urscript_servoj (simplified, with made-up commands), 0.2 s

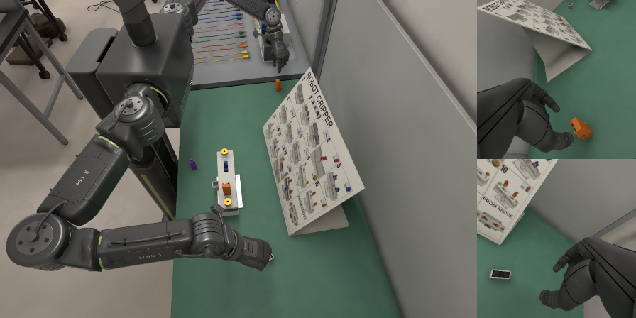R joints 92 113 -104 128 69 -45 21, 358 -441 202, 0 0 -100, 100 1 0, 19, tips 13 17 104, 13 62 105, 5 37 62, -9 34 55, -18 32 50. L joints 90 87 -117 97 128 -48 -78, 406 401 120, 0 0 -100, -43 90 0, 21, tips 13 -16 105, 13 -63 105, 5 -36 63, -8 -34 56, -18 -33 50. Torso joints 801. Base. Camera 377 -622 912, -10 55 -83, 99 9 -7
right: servoj([1.6023, 1.9737, -1.8164, 2.2337, 1.1995, -0.7916, 0.3692])
right: rq_move(193)
right: set_thumb([0.013, 0.017, 0.104])
right: set_index([0.013, 0.062, 0.105])
right: set_middle([0.005, 0.037, 0.062])
right: set_ring([-0.009, 0.034, 0.055])
right: set_little([-0.018, 0.032, 0.050])
left: servoj([1.5759, 1.5123, -2.0373, 1.6890, 2.2283, -0.8330, -1.3574])
left: rq_move(187)
left: set_thumb([0.013, -0.016, 0.105])
left: set_index([0.013, -0.063, 0.105])
left: set_middle([0.005, -0.036, 0.063])
left: set_ring([-0.008, -0.034, 0.056])
left: set_little([-0.018, -0.033, 0.050])
set_torso([0.801])
set_base([0.000, 0.000, 0.0000])

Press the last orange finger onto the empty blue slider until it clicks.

right: servoj([1.6024, 1.9708, -1.8170, 2.2318, 1.1990, -0.7918, 0.3706])
right: rq_move(194)
right: set_middle([0.005, 0.036, 0.062])
left: servoj([1.5580, 1.4624, -2.0411, 1.6490, 2.2582, -0.8175, -1.3788])
left: rq_move(186)
left: set_thumb([0.013, -0.015, 0.105])
left: set_little([-0.018, -0.033, 0.051])
set_base([0.000, 0.000, -0.0001])
